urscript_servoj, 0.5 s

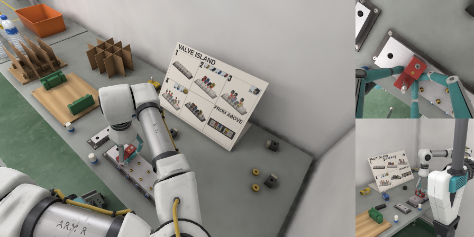R joints 91 69 -86 131 -88 88 -34, 350 -205 59, 1 8 -100, 9 -99 -8, 18, tips 0 -31 198, 1 6 197, -8 5 196. Torso joints 308. Base. Camera 173 -570 696, 51 42 -75, 65 -76 2
servoj([1.5911, 1.2088, -1.5050, 2.2823, -1.5439, 1.5303, -0.5848])
rq_move(229)
set_thumb([0.000, -0.031, 0.198])
set_index([0.001, 0.006, 0.197])
set_middle([-0.008, 0.005, 0.196])
set_torso([0.308])
set_base([0.000, 0.000, 0.0000])

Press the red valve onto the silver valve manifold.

servoj([1.5648, 1.2306, -1.5115, 2.2631, -1.5314, 1.4936, -0.6360])
rq_move(225)
set_thumb([0.000, 0.008, 0.185])
set_index([-0.003, -0.023, 0.188])
set_middle([0.001, -0.018, 0.188])
set_base([0.000, 0.000, 0.0001])
